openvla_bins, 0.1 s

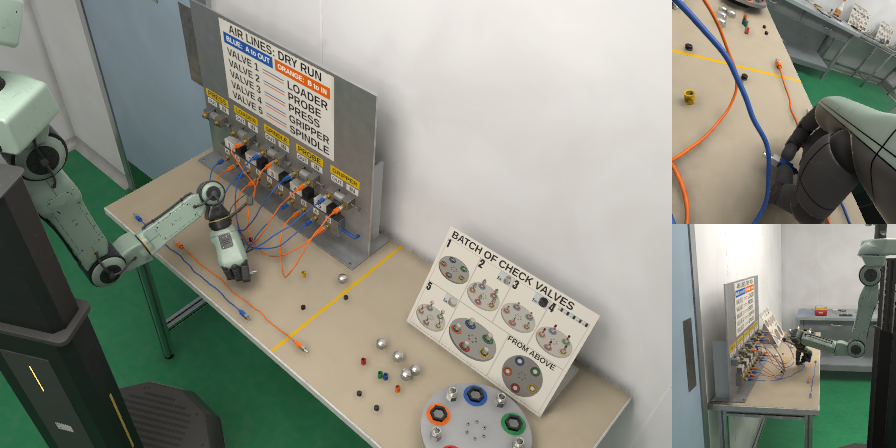R -262 148 1917, 16 67 72, 25 68 -69, 0, tips 22 42 127, 25 68 129, 8 52 81, -13 49 72. Base. Camera 1464, 0 -71 -70

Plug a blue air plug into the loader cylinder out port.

127 126 127 128 128 128 0 128 128 128 128 128 128 128 128 128 128 128 127 128 128 128
